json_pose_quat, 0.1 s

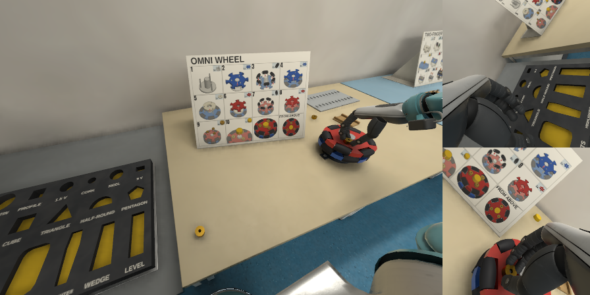R 363 -520 89, 3 -1 -100, 99 -14 3, 13, tips 16 34 124, 24 62 124, 6 61 125. L 363 361 173, 0 0 -100, -82 58 0, 31, tips 15 -24 125, 24 -70 126, 6 -70 125. Base. Head -23 44. Camera 203 -31 382, 66 -27 -70, -38 -92 0
{"right": {"position": [0.363, -0.520, 0.089], "rotation": [0.011, 0.754, 0.657, 0.008], "gripper": 0.013, "thumb": [0.016, 0.034, 0.124], "index": [0.024, 0.062, 0.124], "middle": [0.006, 0.061, 0.125]}, "left": {"position": [0.363, 0.361, 0.173], "rotation": [0.000, -0.460, 0.888, 0.001], "gripper": 0.031, "thumb": [0.015, -0.024, 0.125], "index": [0.024, -0.070, 0.126], "middle": [0.006, -0.070, 0.125]}, "base": [0.000, 0.000, 0.000], "head": [-0.394, 0.773]}

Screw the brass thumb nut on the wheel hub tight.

{"right": {"position": [0.364, -0.520, 0.088], "rotation": [0.014, 0.835, 0.550, 0.008], "gripper": 0.000, "thumb": [0.016, 0.044, 0.120], "index": [0.023, 0.058, 0.123], "middle": [0.006, 0.056, 0.122]}, "left": {"middle": [0.006, -0.069, 0.125]}, "head": [-0.391, 0.773]}
